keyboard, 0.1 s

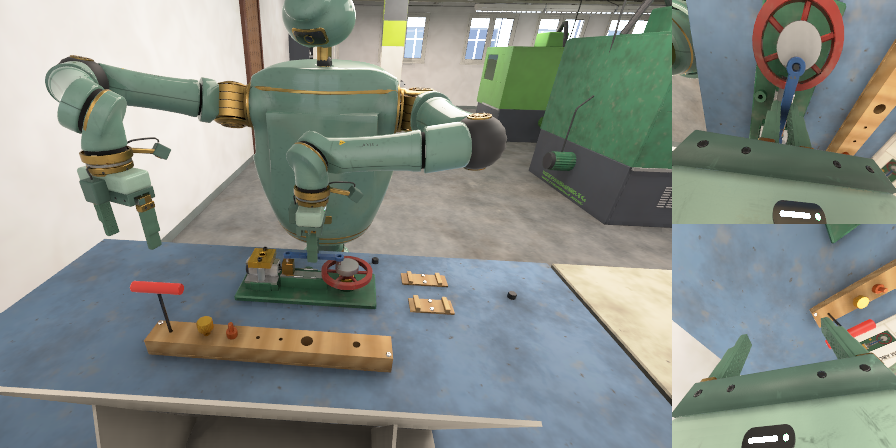R -357 293 507, 0 100 0, 92 0 -40, 98. L -41 378 585, 0 100 0, -7 0 -100, 11. Base. Camera 473, 1 46 89, 100 -2 0

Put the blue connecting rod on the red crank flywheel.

L> f2 x11
